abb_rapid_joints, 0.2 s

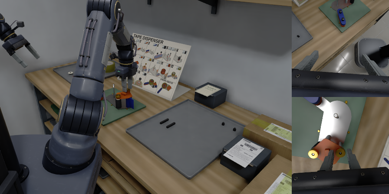R joints -12 38 -27 87 -4 55 -66, 519 -287 95, 0 0 -100, 85 -52 0, 33. L joints 17 34 22 73 3 76 -91, 538 172 225, -2 -57 -82, -100 4 0, 110. Torso joints 480. Base. Camera -522 -411 607, 88 3 -47, 3 -100 0
T_ROB_R: MoveAbsJ [-12.1,37.7,-27.5,86.7,-4.2,55.3,-66.1], vmax, fine, tool0;
T_ROB_R: g_MoveTo 32.5;
T_ROB_L: MoveAbsJ [17.4,33.7,22.3,73.4,2.9,75.6,-91.2], vmax, fine, tool0;
T_ROB_L: g_MoveTo 110.0;
Set_torso [479.7];
Set_base [0.0,0.0,0.0];

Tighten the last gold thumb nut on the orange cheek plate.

T_ROB_R: MoveAbsJ [-7.7,36.4,-20.7,87.0,-9.5,55.5,-90.3], vmax, fine, tool0;
T_ROB_L: MoveAbsJ [17.4,33.8,22.3,73.5,2.9,75.5,-91.2], vmax, fine, tool0;
Set_base [0.0,-0.1,0.0];
